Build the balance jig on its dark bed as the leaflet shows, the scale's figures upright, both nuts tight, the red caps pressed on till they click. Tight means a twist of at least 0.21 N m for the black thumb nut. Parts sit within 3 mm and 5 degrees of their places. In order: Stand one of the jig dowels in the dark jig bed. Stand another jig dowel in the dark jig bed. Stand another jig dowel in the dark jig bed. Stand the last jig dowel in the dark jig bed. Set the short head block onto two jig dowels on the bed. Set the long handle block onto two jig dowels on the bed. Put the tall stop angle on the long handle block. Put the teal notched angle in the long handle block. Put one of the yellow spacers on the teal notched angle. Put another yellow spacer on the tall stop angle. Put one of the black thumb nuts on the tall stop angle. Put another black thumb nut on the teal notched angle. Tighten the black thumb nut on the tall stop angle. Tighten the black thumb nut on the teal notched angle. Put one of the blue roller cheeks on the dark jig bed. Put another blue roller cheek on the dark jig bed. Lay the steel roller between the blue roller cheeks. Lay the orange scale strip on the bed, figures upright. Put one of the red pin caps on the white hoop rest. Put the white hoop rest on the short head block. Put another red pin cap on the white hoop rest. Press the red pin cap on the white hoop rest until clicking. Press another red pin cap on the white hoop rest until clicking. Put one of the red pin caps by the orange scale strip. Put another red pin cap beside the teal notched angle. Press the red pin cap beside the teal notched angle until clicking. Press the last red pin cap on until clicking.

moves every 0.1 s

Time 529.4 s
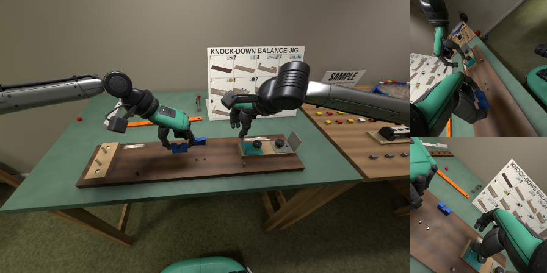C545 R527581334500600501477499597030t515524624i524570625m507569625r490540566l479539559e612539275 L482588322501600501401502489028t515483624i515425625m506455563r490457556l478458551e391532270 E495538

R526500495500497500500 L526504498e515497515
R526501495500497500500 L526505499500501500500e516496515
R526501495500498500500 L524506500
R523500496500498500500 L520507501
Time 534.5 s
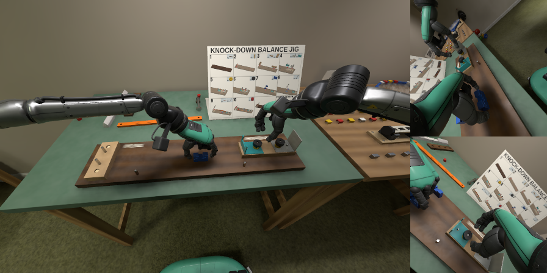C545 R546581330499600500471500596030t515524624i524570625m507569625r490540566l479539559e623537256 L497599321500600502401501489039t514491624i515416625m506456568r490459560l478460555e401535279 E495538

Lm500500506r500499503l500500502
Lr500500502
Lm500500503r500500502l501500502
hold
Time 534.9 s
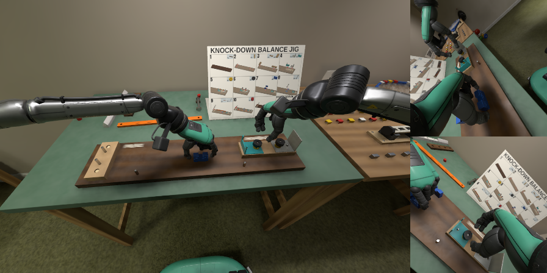C545 R546581330499600500471500596030t515524624i524570625m507569625r490540566l479539559e623537256 L497599321500600502401501489040t514492624i515416625m506456574r490459565l479460558e401535279 E495538

Lr500500502l500500502
Lr500501501l500500502
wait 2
L500493500l501501501e500493500
L500485500
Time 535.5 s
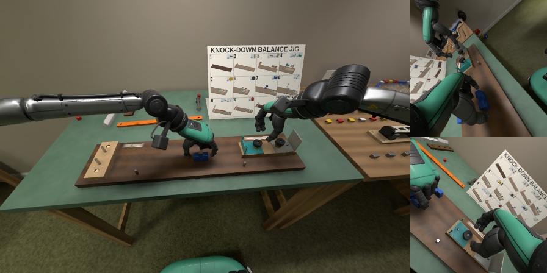C545 R546581330499600500471500596030t515524624i524570625m507569625r490540566l479539559e623537256 L497598321500600502401501489040t514492624i515416625m506456574r490460566l479461559e401533279 E495538

L499478500
L497475501
L491476504
L484480508499500500500
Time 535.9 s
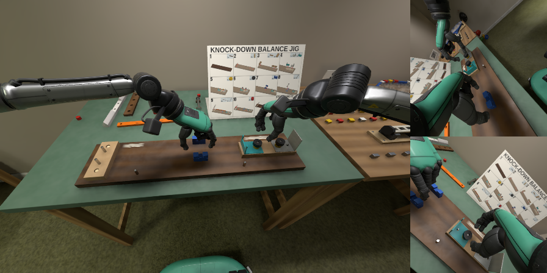C545 R546581330499600500471500596030t515524624i524570625m507569625r490540566l479539559e623537256 L495588322500600502401501489040t514492624i515416625m506456574r490460566l479461560e399530277 E495538

L477485510
L474488512499500500500
L474490512499501501500e492498493
L475491512499501501500e494497494
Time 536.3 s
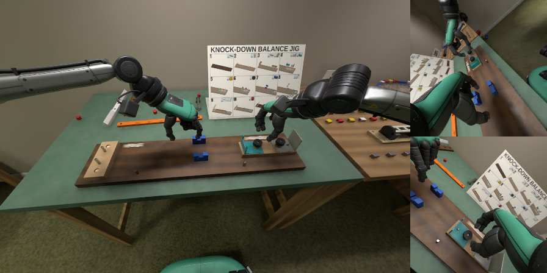C545 R546581330499600500471500596030t515524624i524570625m507569625r490540566l479539559e623537256 L483583327500600501401500489040t514492624i515416625m506456574r490460566l479461560e395530274 E495538

L477491511e494498494
L480492509499500500500e495499495
L484495507
L488496506
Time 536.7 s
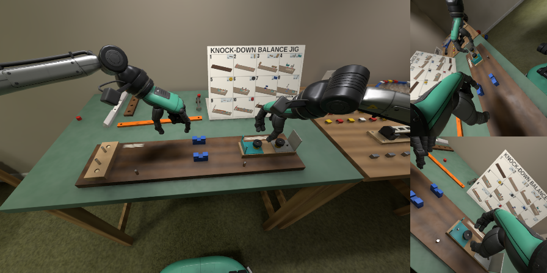C545 R546581330499600500471500596030t515524624i524570625m507569625r490540566l479539559e623537256 L475580331500600500401500490040t514492624i515416625m506456574r490460566l479461560e393530272 E495538

L493498503
hold
hold
hold
B502499500
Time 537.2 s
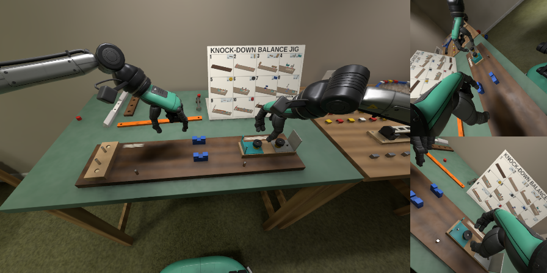C545 R546581330499600500471500596030t515524624i524570625m507569625r490540566l479539559e623537256 L474580331500600500401500490040t514492624i515416625m506456574r490460566l479461560e393530271 E495538

B507497500
B513494500
B520491500
R501502503500500500500 B527488500
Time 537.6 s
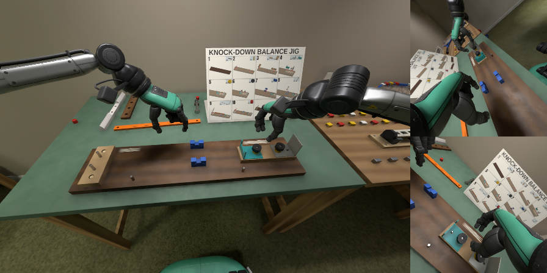C545 R546581330500600500471499596030t515524624i524570625m507569625r490540566l479539559e623538256 L474580332500600500401500490040t514492624i515416625m506456574r490460566l479461560e392530271 E495538

B533486500
B536485500
B537484500
B538483500
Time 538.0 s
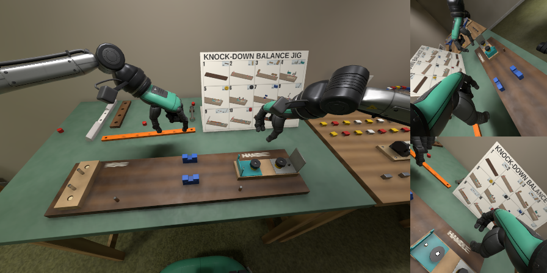C545 R546581330500600500471500596030t515524624i524570625m507569625r490540566l479539559e623537256 L474580331500600500401500490040t514492624i515416625m506456574r490460566l479461560e393530271 E495538

B537483500
B534485500
B530487500
R499498498 B525489500
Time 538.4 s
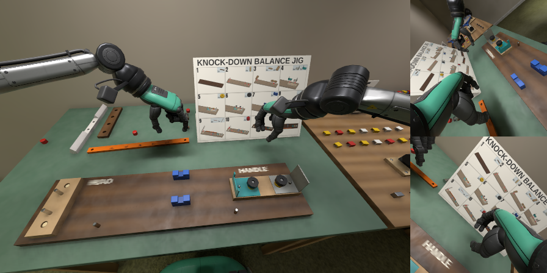C546 R546582330500600500471500596030t515524624i524570625m507569625r490540566l479539559e622537255 L474580331500600500401500490040t514492624i515416625m506456574r490460566l479461560e392530270 E495538

L499498498500500500500 B519492500
B512495500
hold
hold
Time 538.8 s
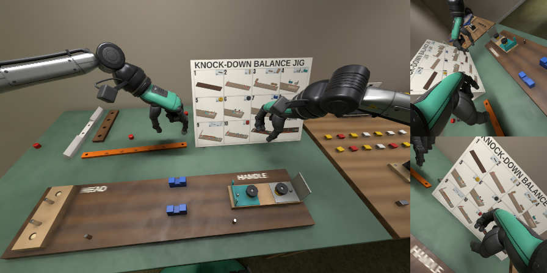C546 R546581330500600500471500596030t515524624i524570625m507569625r490540566l479539559e623537256 L474580331500600499401500490040t514492624i515416625m506456574r490460566l479461560e393529271 E495538

hold
hold
hold
Lt501499500
